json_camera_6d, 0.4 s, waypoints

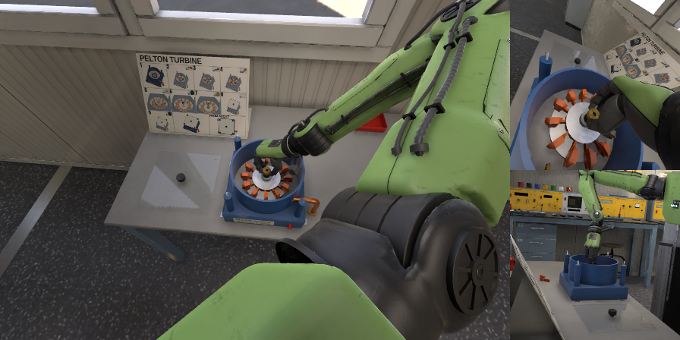R 38 1 677, 0 58 82, -83 -45 32, 17, tips 16 30 124, 24 62 126, 6 63 125, -10 40 61. Base. Head -37 57. Camera 707, 0 -54 -84
{"arm": {"position": [0.038, 0.001, 0.677], "rotation": [-0.554, 0.681, -0.479, -0.832, -0.453, 0.319], "gripper": 0.017, "thumb": [0.016, 0.030, 0.124], "index": [0.024, 0.062, 0.126], "middle": [0.006, 0.063, 0.125], "ring": [-0.010, 0.040, 0.061]}, "base": [0.000, 0.000, 0.000], "head": [-0.651, 1.001]}

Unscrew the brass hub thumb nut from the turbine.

{"arm": {"position": [0.037, 0.002, 0.678], "rotation": [-0.293, 0.810, -0.509, -0.956, -0.247, 0.158], "gripper": 0.002, "thumb": [0.016, 0.042, 0.121], "index": [0.022, 0.053, 0.122], "middle": [0.006, 0.056, 0.122], "ring": [-0.010, 0.041, 0.057]}, "base": [0.000, 0.000, 0.000], "head": [-0.650, 1.000]}
